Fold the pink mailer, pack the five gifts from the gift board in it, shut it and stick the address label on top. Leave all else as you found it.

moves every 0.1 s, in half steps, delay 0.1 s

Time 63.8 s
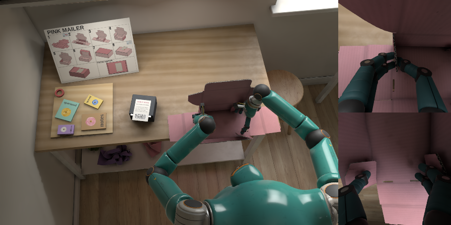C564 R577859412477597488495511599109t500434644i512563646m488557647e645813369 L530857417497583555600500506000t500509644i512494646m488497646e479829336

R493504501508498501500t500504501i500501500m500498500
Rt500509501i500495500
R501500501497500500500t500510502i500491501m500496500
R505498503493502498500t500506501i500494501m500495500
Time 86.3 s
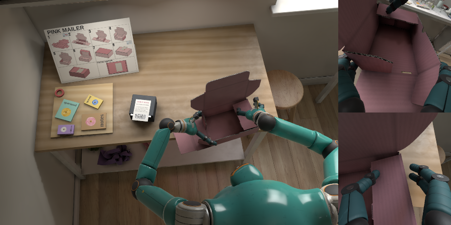C564 R585848424487574566598500519065t500458645i512540646m488540646e661819359 L539858404584550519530484406126t500594631i512412637m488415639e465829322

hold
Lt500496503i500503501m500508504
Li500503501m500509504
L498502504500504500500i500503501
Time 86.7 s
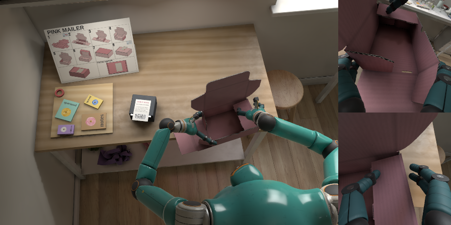C564 R585848424487574566598500519064t500459645i512540646m488540646e661819359 L539858404584550519530484406126t500593633i512414638m488416640e465829322

L491502511500508500500i500502501m500509504
L486502518500512500500
L482502522500516500500
L480502523500518500500
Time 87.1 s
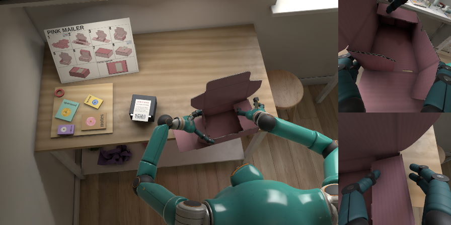C564 R585848424487574566598500518064t500459646i512540646m488540646e661819359 L536858407586550511522484404126t500593633i512416639m488419642e467827328

L480502523500518500500m500506503
L482500522499516499500t500496502
L486498518499512499500t500496503
L492498509500508500500
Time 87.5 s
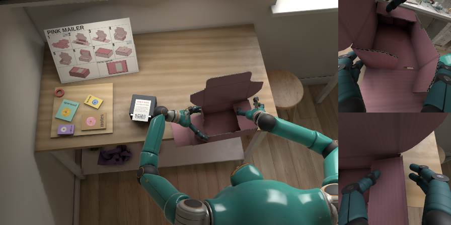C564 R585848424488574566598500518064t500459646i512540646m488540646e661819359 L533858411587550501510484402126t500591634i512416639m488423644e471823337

Rt500501500 L498500504t500494504i500504503m500505503
Rt500501500 Lt500495503m500506503
Rt500499500 Li500503502
Rt500499500
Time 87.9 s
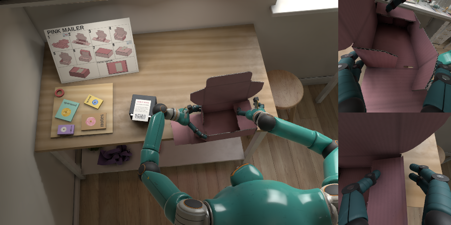C564 R585848424488574566598500518063t500460645i512540646m488540646e661819359 L532858411587550500509484402126t500589636i512419642m488423645e472822338

Li500501500
Lm500506502
hold
R501504501503500500500t500505500i500495500m500495500
R504508504508502501500
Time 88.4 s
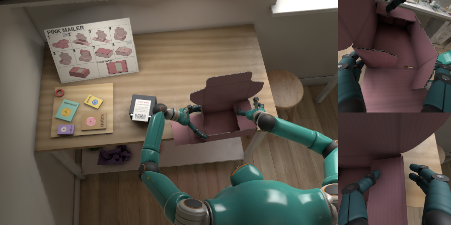C564 R585848424487574566598500518063t500460645i512540646m488539646e662819359 L532858411587550500509484402126t500589636i512420642m488424645e472822338

R507512507511502501500i500495500m500495500
R506514510511502501500t500505500i500495500m500495500 Lt500495503i500502501m500508503
R508518512513502502500t500505500i500495500m500495500e504526478
R509528513513500502500t500505500i500495500m500495500e499540466
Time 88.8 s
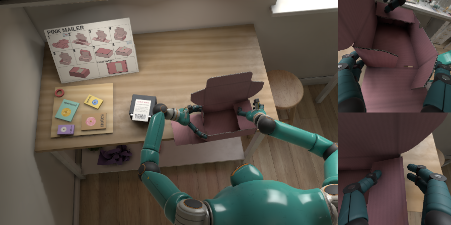C564 R587851426487567573599501517052t500465646i512533646m488533647e663823355 L532858411587550500509484402126t500587638i512421642m488426646e472822338

R512532511510500499500t500505500i500495500m500495500e496536469 Lt500499501i500499500m500504502
R511526506504502496500t500505500i500495500m500495500 Lt500497503m500501501
R508520503502502496500t500501500i500495500m500495500 Lt500496503i500501501m500501501
R507514502t500499500i500495500m500495500 Lt500493503i500503502m500503501
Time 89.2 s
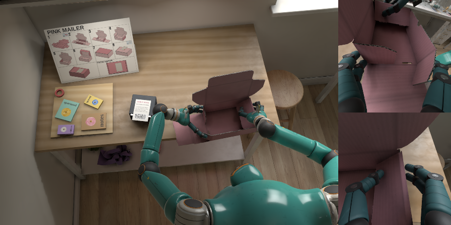C564 R588856428488564576599499517042t500469645i512528646m488528647e662828351 L532858411587550500509484402126t500585639i512420642m488429647e472822338

R504508502500500497500i500495500m500495500 Lt500492504i500505503m500505501
R504506502i500495500m500495500 Lt500495503m500503501
R504506502t500501500i500493500m500493500 Lt500498502i500503502m500501500
R504506502500500497500t500506499i500497499m500497499 Li500503502
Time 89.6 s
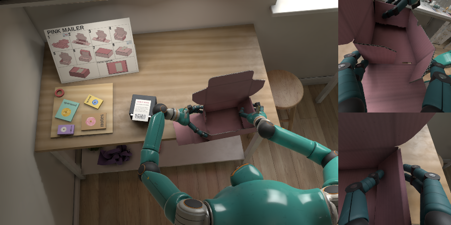C564 R589857428489564576599498517038t500468645i512523647m488523647e663828350 L532858411587550500509484402126t500581642i512422644m488432648e472822338

R504504502t500507499 Lt500498501i500504502
R501504501t500509499i500497499m500497499 Lm500501499
R501504501t500508499i500495499m500496499
R503504500t500508499i500494499m500494499 Lm500500499
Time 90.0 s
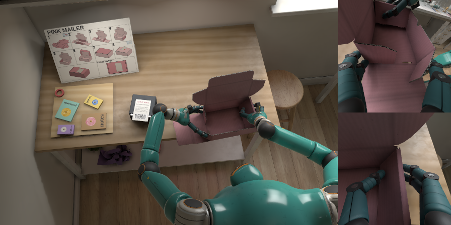C564 R590858428489564576599497517032t500472645i512521646m488521646e663828350 L532858411587550500509484402126t500581642i512422644m488433648e472822338

Rt500508498i500493498m500493498 Li500503502
R501502501t500509498i500492498m500492498
Rt500510497i500492498m500492498
Rt500510497i500492498m500492498
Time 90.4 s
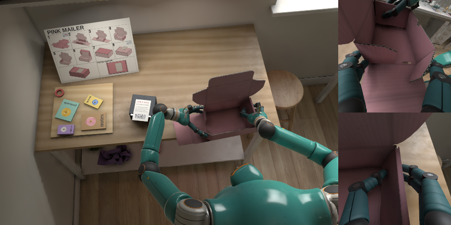C564 R591858428490564576599497517025t500475645i512518645m488518645e663828350 L532858411587550500509484402126t500581642i512422645m488433647e472822338

Rt500510497i500491498m500491498
Rt500509497i500490497m500490497
Rt500509497i500489497m500490497 Lm500499500
Rt500510497i500489497m500489497
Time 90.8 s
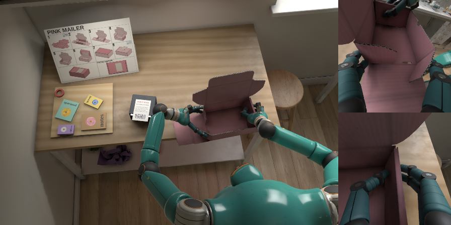C564 R591858428490564576599496516017t500480644i512515645m488515645e663828350 L532858411587550500509484402126t500581642i512422645m488433647e472822338

Rt500510497 Lt500498501
Rt500511496i500489496m500489496 Li500502501
Rt500512496i500488496m500488496
Rt500513495i500487495m500487495
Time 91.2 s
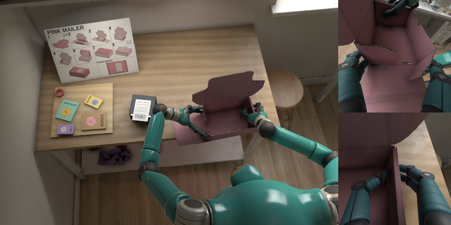C564 R591858428490564576599496516015t500482644i512514645m488513645e663828350 L532858411587550500509484402126t500581642i512422645m488432647e472822338

Rt500514495i500486495m500486495
hold
Rt500515494i500485494m500485494
Rt500516494
hold
Rt500517493i500483493m500484493
Rt500518492m500483493
hold
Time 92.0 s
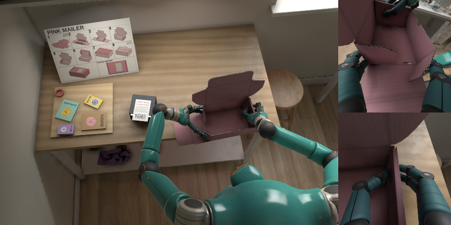C564 R591858428490564576599496516014t500482644i512513645m488513645e663828350 L532858411587550500509484402126t500581642i512422645m488432647e472822338

Rt500519491i500482492m500482492
hold
Rt500521490i500480491m500481491
hold
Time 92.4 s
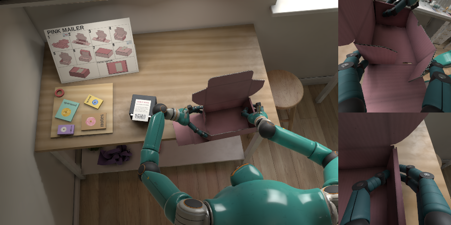C564 R591858428490564576599496516012t500483643i512513645m488513645e663828350 L532858411587550500509484402126t500581642i512422645m488432647e472822338

Ri500479490m500480490
Rt500522489m500479490
hold
Rt500522489i500478490m500479490
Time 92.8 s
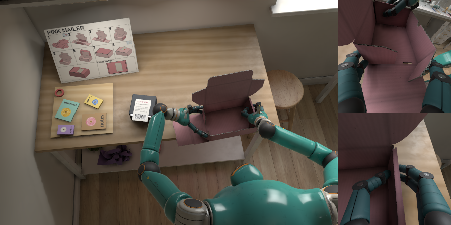C564 R591858429490564576599496516010t500485643i512512645m488512645e663828350 L532858411587550500509484402126t500581642i512422645m488432647e472822338

hold
Rt500522489i500477489m500477489
hold
R494500500501498499500t500519491i500481492m500481492
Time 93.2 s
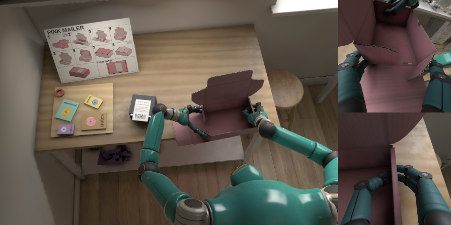C564 R591858429490564576599496516003t500488642i512509644m488509644e663828350 L532858411587550500509484402126t500581642i512422645m488432647e472822338

R497508503502494490500t500514494i500486494m500486494
R499516508503490482500t500509497i500489496m500489496
R501524510502492485500t500506498i500491496m500492497
R499530508t500504499i500492497
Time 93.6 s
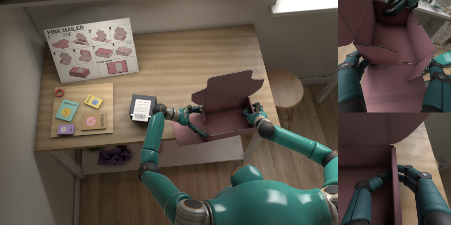C564 R591858430492563578597487520004t500488643i512510645m488508644e663827351 L532858411587550500509484402126t500581642i512422645m488432647e472822338

R499534508t500505498i500493498m500495498
R498532510t500504498i500494498m500496499
R498524507i500495498
R501528507t500503499i500495498m500496499
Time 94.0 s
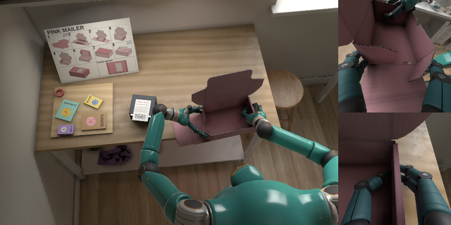C564 R591861431493563577597486521005t500488642i512511645m488509645e662828351 L532858411587550500510484402126t500581642i512421645m488431647e472822338

R501530507t500502500m500496499e497502500
R501530507 L503500503
Ri500495499m500496499
Rt500501500
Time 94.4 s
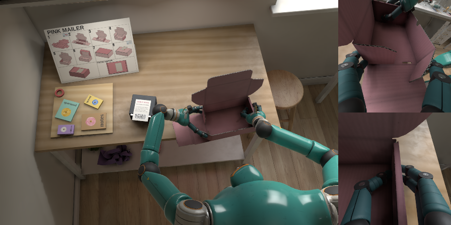C564 R591862431493565576597486521006t500488643i512511645m488510645e661827352 L532858411587550500509484402126t500581642i512421645m488431647e472822338

R502526506
Rm500496498
hold
R502522506t500507497i500490496m500492496 L496500498
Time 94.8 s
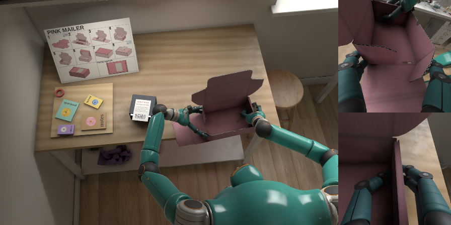C564 R591863431494566575597486521006t500488643i512512646m488510646e661827353 L532858411587550500509484402126t500581642i512421645m488431647e472822338

R504518504t500517491i500482491m500484492 L479500489
R505516503t500524486i500477488m500478489 L467500481500500503500t500495502i500507502m500506501
L470498478499500508500t500493503i500508503
Ri500476488 L481496479501500513500t500489505i500510503m500509501
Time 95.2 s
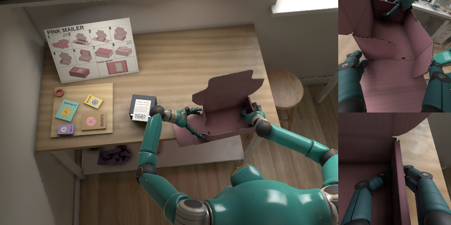C564 R591863431493565576597486521003t500489642i512511645m488508645e661827352 L527858408586551500510484402126t500578643i512426646m488434647e467822333

Rm500479489 L490496482501500513500t500489505i500509503m500508501
R501502501500500500500 L506502510499500496500t500491504i500508502
Lt500493502i500506501m500504500
R500502503 L505502509t500494501i500505500m500505500
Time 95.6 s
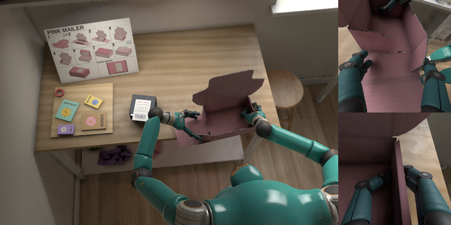C564 R591863431494566575597486520003t500489642i512510645m488508645e661827353 L527858407585553500510484402111t500567648i512435649m488442648e467822333

Lt500494501i500505500m500505500
Lt500493501i500505500m500507500
Rt500518491i500481492m500483492 Lt500491500i500506500m500507500
R500508500503498503500t500515493i500484493m500485494 L495502491500500506500t500505496i500494498m500488499
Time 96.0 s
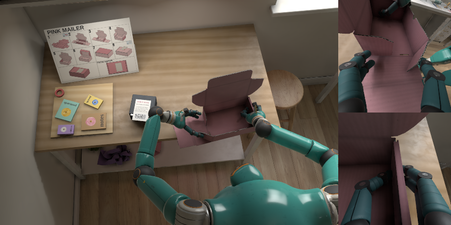C564 R591863431494565576597486520003t500489642i512510645m488508645e661827352 L527858407585553500510484402098t500560649i512442649m488449648e467822333

R501512501505496503500 L490500480501498513500t500508495i500494497m500489498
R503514500t500518491i500481491m500482492 L489500475500498516500t500504497i500496498
Rt500521488i500479489m500480490 L493502480500498516500t500496499i500499499m500499499
Rt500524486i500476488m500478488 L494502484499498514500t500493500i500504500m500503500
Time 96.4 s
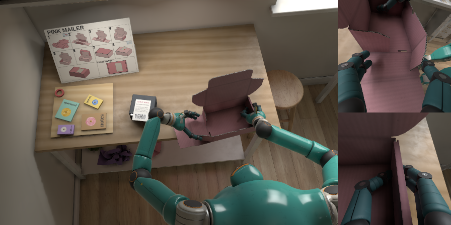C564 R591863431493564577597486521003t500489642i512510646m488508645e661827352 L525858403579561501512486402108t500564645i512438647m488440647e462821329

L494500484501500513500t500493500m500505500
L494498484501500513500i500504500m500505500
L494498484501498513500t500495500i500506500m500505500
L494500484502498514500t500494500i500509500m500505500
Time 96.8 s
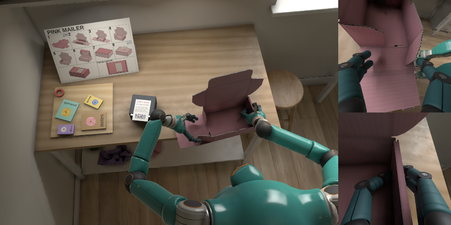C564 R591863431493564577597486521003t500489642i512510646m488508645e661827352 L523858399572570503515488402095t500556645i512443647m488445647e458819326

L495500486500498516500t500497500i500506500m500505500
L497498487500498516500t500493500i500504500m500505500
L498496489500498516500t500493500i500506500m500507500
L501498489500498518500t500492500i500510500
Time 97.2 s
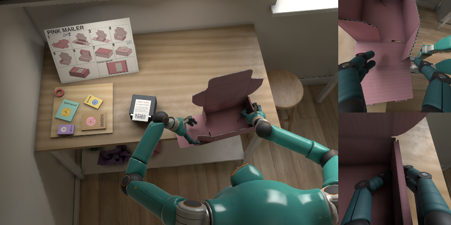C564 R591863431493564577597486521003t500489642i512510646m488508645e661827352 L522857396563578505518491402081t500549645i512450647m488451646e455817325

L503498492501500523500t500493500i500506500m500507500
L509498495501498526500t500494500i500505500m500505500
L513498497501498528500t500494500i500507500m500507500
L513498497501498528500t500496500i500505500
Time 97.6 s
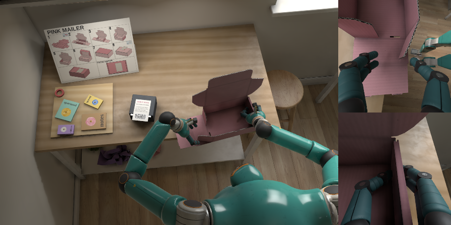C564 R591863431493564577597486521003t500489642i512510646m488508645e661827352 L523857394549587506520495402067t500542646i512457647m488457646e455813328

L513498497502496530500t500494500i500507500m500507500
L513498497502496530500i500505500
L511498498501498528500t500495500i500505500m500505500
L507500499500498518500t500495500i500505500m500505500
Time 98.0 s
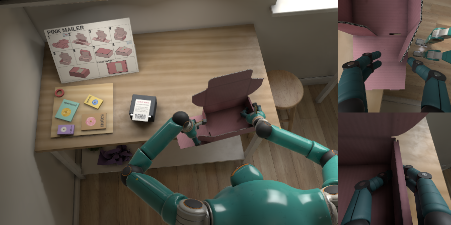C564 R591863431493564577597486521003t500489642i512510646m488508645e661827352 L525857393529595509523502403054t500536646i512464647m488464647e458810335

Li500505500m500505500
Lt500495499i500504499
Lt500499500i500502500m500501500
Li500501500m500501500
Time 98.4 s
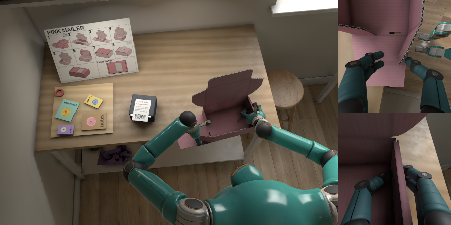C564 R591863431493564577597486521003t500489642i512510646m488508645e661827352 L525857393523597509524503403044t500531645i512470647m488469647e459810336

hold
hold
L500498503
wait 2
L500502500
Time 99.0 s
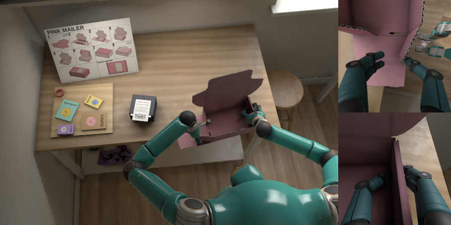C564 R591863431493564577597486521003t500489642i512510646m488508645e661827352 L525857393523597509524503403044t500531645i512470647m488469647e459810336

hold
L501500499
R504510502 L506500498
R503508500 L507502496
R502508496501502501500 L503502497499498501500
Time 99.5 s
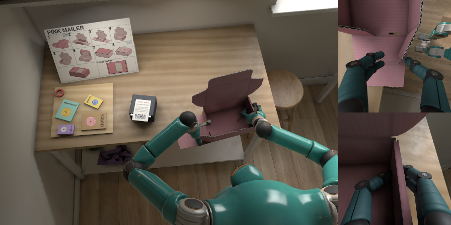C564 R591863431493564577597486521003t500489642i512510646m488508645e661827352 L526857392523597509524503403044t500531645i512470647m488469647e459810336

R499508490501504501500 L496502498
R498506486501506501500 L494502500500504500500
R495506483501508501500 L492502499500510500500
R494506481500508500500 L489502502500512500500
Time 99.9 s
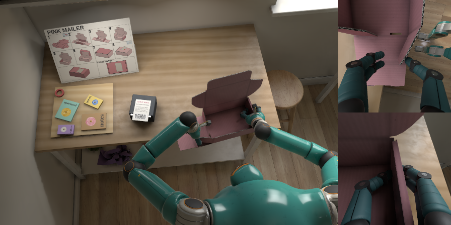C564 R590863429496563577598487516003t500489642i512509646m488508645e660829350 L525857392523597508521503402044t500531645i512470647m488469647e458810336

R494506481500508500500t500523487 L484502506500512500500
R493506483500508500500 L483500507500510500500
R493506483500508500500 L483500507500510500500
R494506484500508500500 L485502508500508500500
